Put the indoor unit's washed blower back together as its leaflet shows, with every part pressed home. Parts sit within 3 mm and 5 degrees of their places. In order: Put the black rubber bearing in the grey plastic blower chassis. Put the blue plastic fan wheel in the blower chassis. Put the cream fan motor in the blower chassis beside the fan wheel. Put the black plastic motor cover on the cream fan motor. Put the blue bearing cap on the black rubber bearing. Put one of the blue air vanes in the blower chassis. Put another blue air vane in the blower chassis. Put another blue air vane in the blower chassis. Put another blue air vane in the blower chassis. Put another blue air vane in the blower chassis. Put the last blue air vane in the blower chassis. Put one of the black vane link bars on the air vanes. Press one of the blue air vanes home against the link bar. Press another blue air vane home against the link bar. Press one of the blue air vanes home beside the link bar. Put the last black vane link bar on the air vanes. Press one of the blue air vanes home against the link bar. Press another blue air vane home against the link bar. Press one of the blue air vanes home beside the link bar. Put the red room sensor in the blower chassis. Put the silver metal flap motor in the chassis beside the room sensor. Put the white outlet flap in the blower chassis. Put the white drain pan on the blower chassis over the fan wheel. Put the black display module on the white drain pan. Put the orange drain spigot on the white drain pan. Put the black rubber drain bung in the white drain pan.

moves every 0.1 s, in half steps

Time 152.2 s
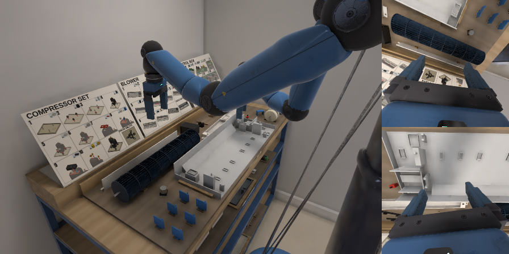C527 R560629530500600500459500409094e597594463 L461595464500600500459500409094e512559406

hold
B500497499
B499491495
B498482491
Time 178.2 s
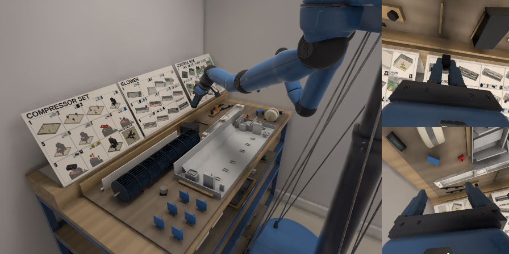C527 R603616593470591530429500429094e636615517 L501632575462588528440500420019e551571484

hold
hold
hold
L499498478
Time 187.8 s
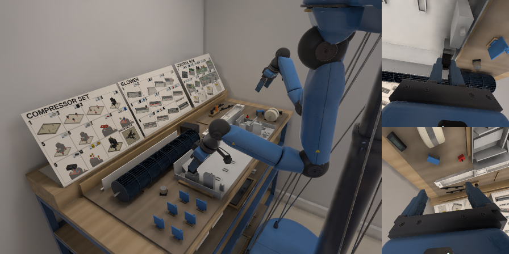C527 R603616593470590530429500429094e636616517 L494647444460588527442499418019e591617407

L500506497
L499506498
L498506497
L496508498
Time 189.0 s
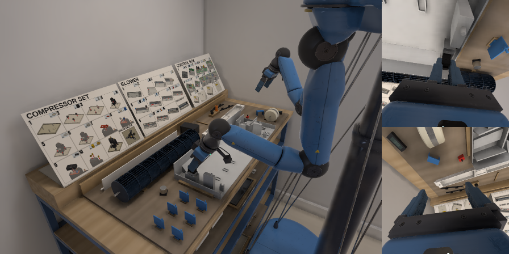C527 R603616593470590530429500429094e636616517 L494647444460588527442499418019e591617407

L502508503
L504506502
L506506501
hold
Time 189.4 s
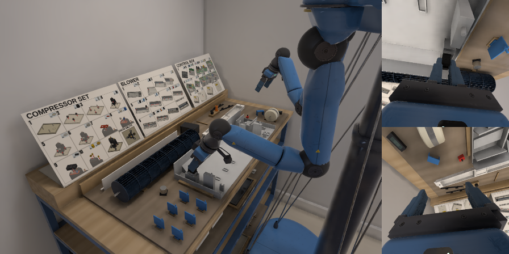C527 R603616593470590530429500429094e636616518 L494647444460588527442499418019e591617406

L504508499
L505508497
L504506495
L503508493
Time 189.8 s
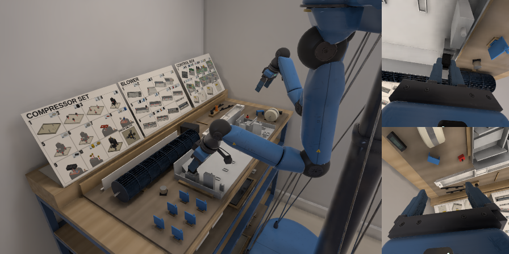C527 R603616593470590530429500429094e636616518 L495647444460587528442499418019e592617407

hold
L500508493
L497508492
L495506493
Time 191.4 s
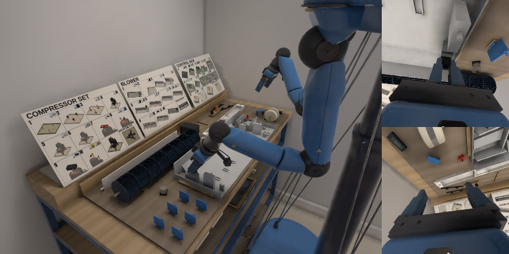C527 R603616593470590530429500429094e636616517 L494649443460588527442499419019e592617407

L500516500
hold
hold
L500514500
hold
L497502500500500500500
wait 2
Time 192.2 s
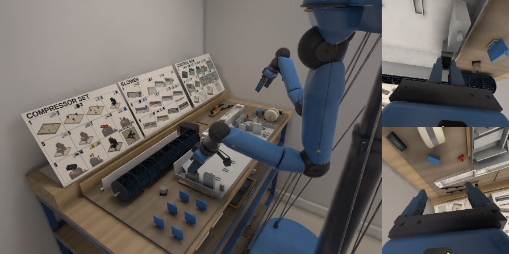C527 R603616593470590530429500429094e636616518 L494649443460588527442499419019e592617407

hold
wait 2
L500500500
L500498500
L498496501
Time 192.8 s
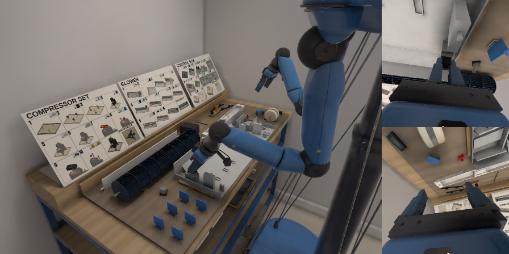C527 R603616593470590530429500429094e636616518 L494649443460588527442499419019e592617407

hold
hold
hold
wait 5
L500502500
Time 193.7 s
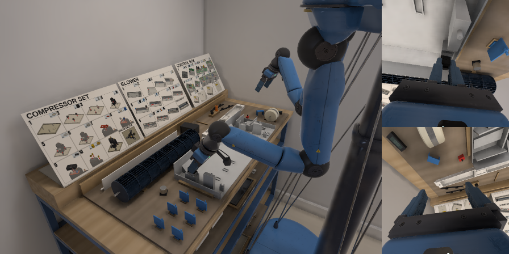C527 R603616593470590530429500429094e636616518 L494649443460588527442499419019e592617407

L500510500
L500516500
L500518500
L500522500
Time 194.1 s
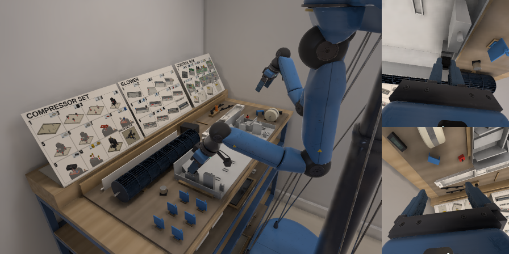C527 R603616593470590530429500429094e636616517 L494649443459587528442498419019e592617407

hold
L500524500
L500526500
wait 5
L500524500
hold
hold
L497510500499500498500
L500516500499500496500
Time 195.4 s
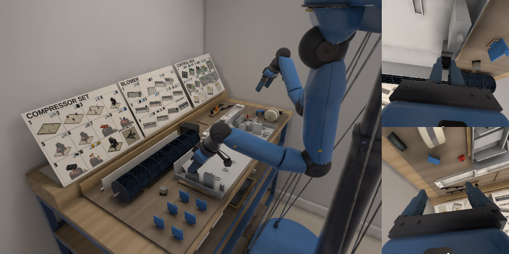C527 R603616593470590530429500429094e636616517 L494649443459587528442498419019e592617407

hold
L503514500
L501512502
L500510500
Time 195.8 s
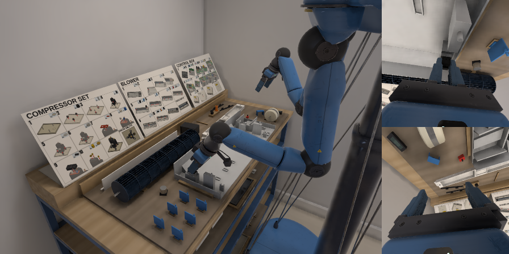C527 R603616593470590530429500429094e636616518 L494649443459587528442499419019e592617407

L502508499
hold
hold
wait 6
L502504499
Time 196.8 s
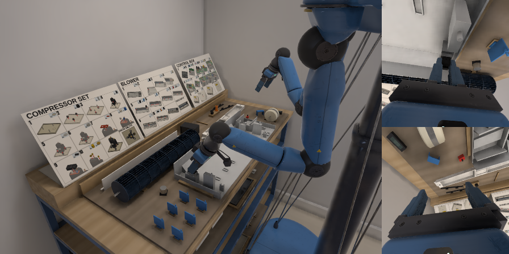C527 R603616593470590530429500429094e636616518 L494649443460587528442499419019e592617407

L502502499
L502498499
R500500500 L502496499
hold
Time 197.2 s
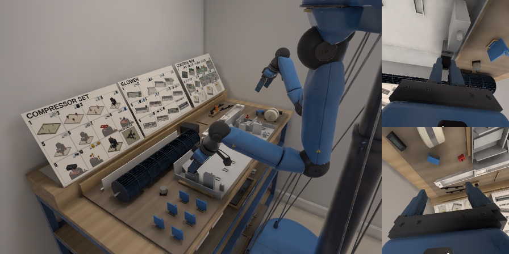C527 R603616593470591530429500429094e636616518 L494649443460588528442499419019e592617407

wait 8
L503500500
hold
hold
hold
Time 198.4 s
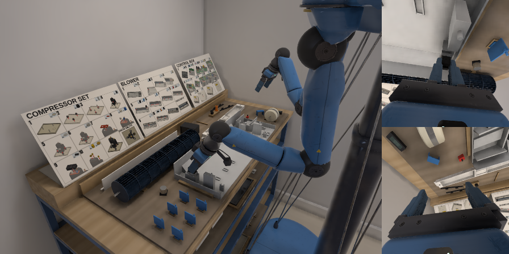C527 R602616593470591530429500429094e636616518 L494648443460587528442499419019e592617407

L502504499
L503516498
L503522498
L503526498
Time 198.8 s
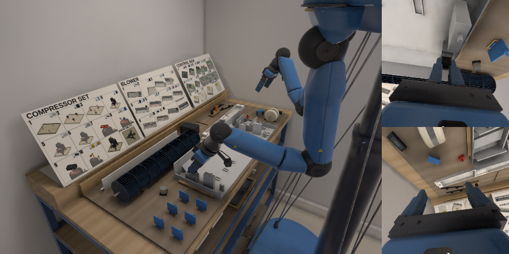C527 R603616593470590530429500429094e636616517 L494649443459587528442498419019e593617406

L502530499
L502534499
L502536499
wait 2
L503538498
hold
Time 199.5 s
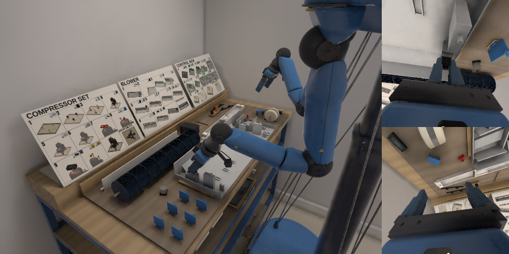C527 R603616593470590530429500429094e636616517 L494649443458586529442498419019e593617406

hold
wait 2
L502528499
L500520497
L502512499
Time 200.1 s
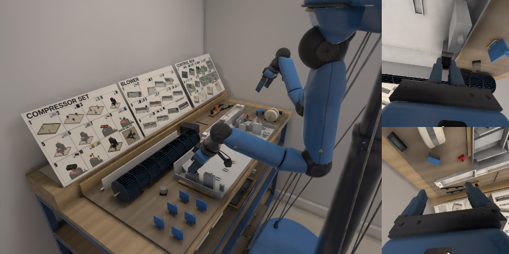C527 R603616593470590530429500429094e636616517 L494649443458586528442499419019e593617406

L502506499498500497525
L502504499
hold
hold
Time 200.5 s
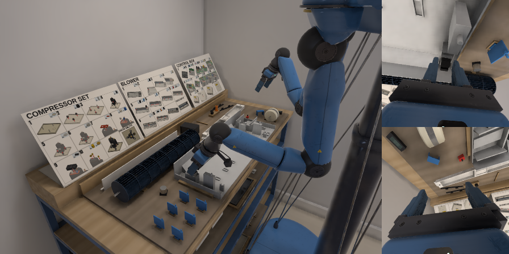C527 R603616593470591530429500429094e636616518 L495650443460587528442499419034e593617406

hold
hold
hold
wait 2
L500478497
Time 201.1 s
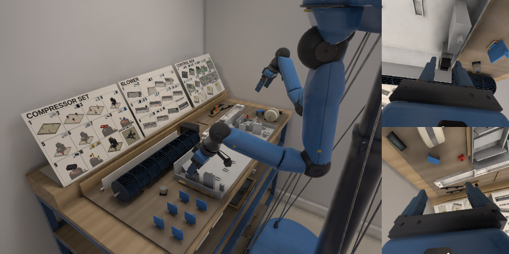C527 R603616593470590530429500429094e636616518 L494650443460588527442499419044e593617406

L502454496
L502434499
L501426502500502500506
L496440508494512502500
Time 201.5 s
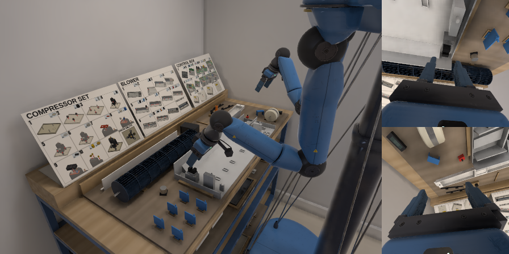C527 R603616593470590530429500429094e636616518 L495636443460587528441499419044e588617408

L489462513490522503513
L485478513487528506500
L481486511487530506518
L479490512485532506500
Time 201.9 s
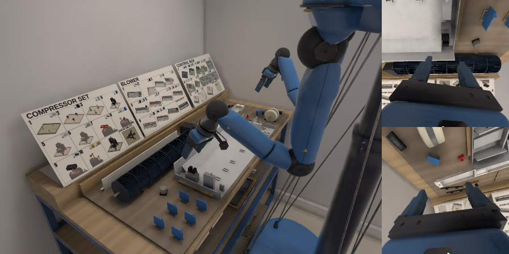C527 R603616593470591530429500429094e636616518 L492630446462588527427489433064e580618410

L479492515485532506507
L479492515486532508500
L479492515486532508508
L479492515486532505500
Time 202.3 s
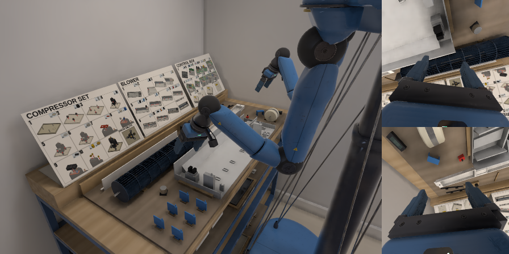C527 R603616593470590530429500429094e636616518 L487628449464590526413478455079e573618412

L479492515486532505507
L479494515486532508500
L477496516486532508507
L479498515486532508500
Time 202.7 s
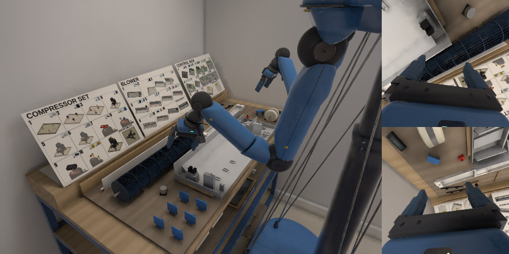C527 R603616593470590530429500429094e636616518 L482627452466591525406471481093e565617415

L479500515486532508500
L477504516486532505500
L474506519487532502500
L473510517487532502500
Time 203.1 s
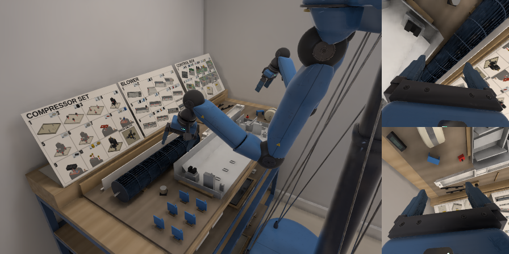C527 R603616593470590530429500429094e636616518 L478628455468592524406466504093e559615418

L474514516488532504500
L478516518488532504500
L479518519487532502500
L479522519485532503500
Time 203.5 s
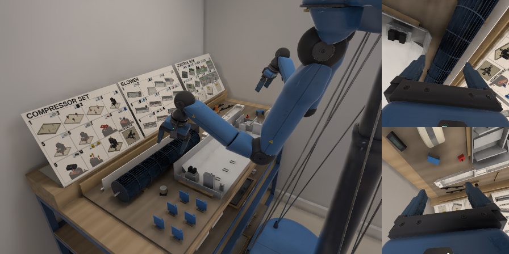C527 R603616593470590530429500429094e636616518 L471632460473594521412467534093e553613421

L478520518488530504500
L480518514490526503500
L483512510492520503500
L491506504496510501500
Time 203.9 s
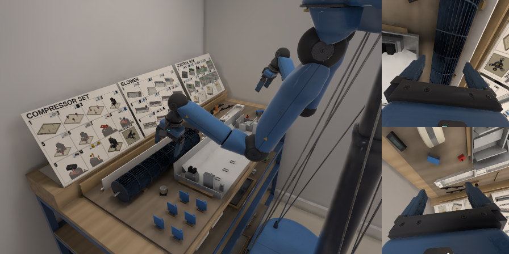C527 R603616593470591530429500429094e636616518 L467636463475595518422469554093e549612423

hold
hold
hold
hold
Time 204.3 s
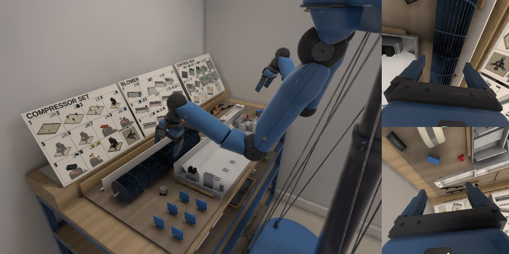C527 R603616593470590530429500429094e636616518 L467636463475595518422469555093e548611424

L498506501
L496512501
L494518502
L491522504501500502500
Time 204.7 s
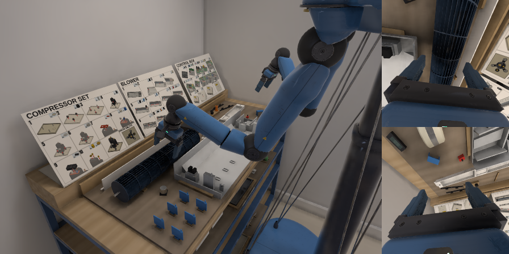C527 R603616593470590530429500429094e636616517 L466638464476595518422470555093e548611423

L491524504
L492524503
L492524503
L490524503
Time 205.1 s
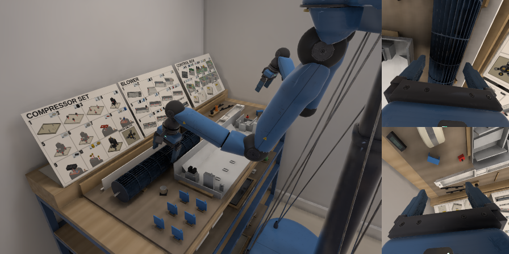C527 R603616593470590530429500429094e636616518 L464644464475595519422469555093e549612423

L491520501
L494514502
hold
hold
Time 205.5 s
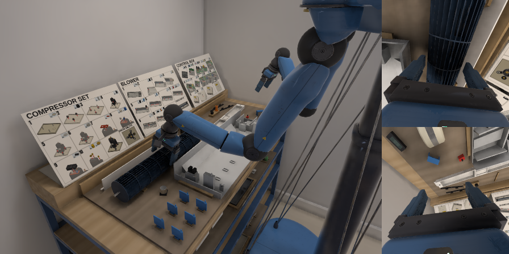C527 R603616593470591530429500429094e636616518 L462647465475595519422469555093e548611424

hold
hold
L500500500
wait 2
L500500500
L500504500
L497508500
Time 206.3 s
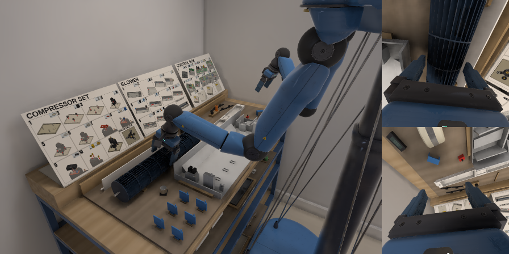C527 R603616593470590530429500429094e636616517 L462648465475595519422469555093e548611424

L497510500
L497508500
L498508501
L498510501
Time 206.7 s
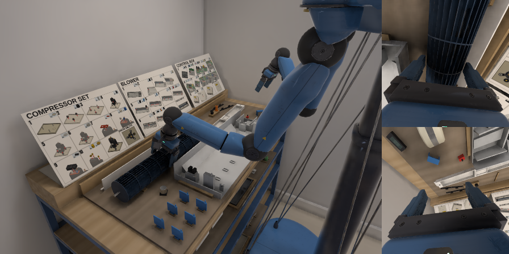C527 R603616593470590530429500429094e636616517 L462650465475595519422469555093e548611424

L498510501
L498508501
L498506504
L498508504
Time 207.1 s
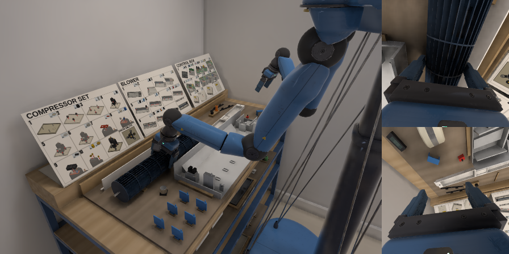C527 R603616593470590530429500429094e636616517 L461652466475595519422469555093e548611424

L498510501
L498510501
L498508501
L500508503
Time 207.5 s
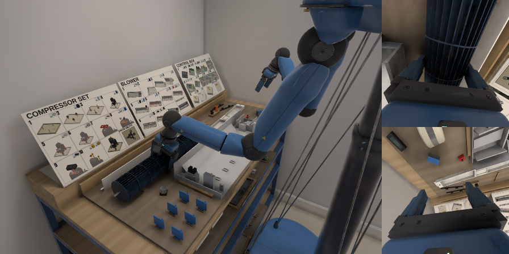C527 R603616593470590530429500429094e636616517 L461654466475595519422469555093e548611424

L500506503
L500502500
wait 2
L500500500500500500460
L500500500500500500460
L500498500500500500460
hold
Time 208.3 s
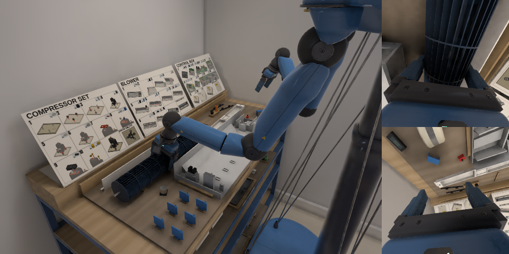C527 R603616593470590530429500429094e636616517 L461655466475595519422469555093e548611424

hold
L500500500500500500490
L500500500500500500490
L500500500500500500490
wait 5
R500496500 L502496499
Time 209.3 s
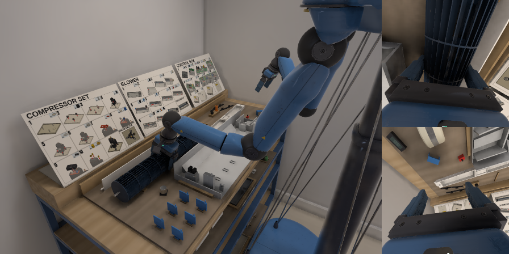C527 R603616593470591530429500429094e636616517 L460655466475595518422469555091e547611424

R500484500e500486500 L502486499e502486499
R500468500e500468497 L500468500e500468500
R502456499e500458500 L500452500e498458501
R503448498e499458506 L502440499e498458501
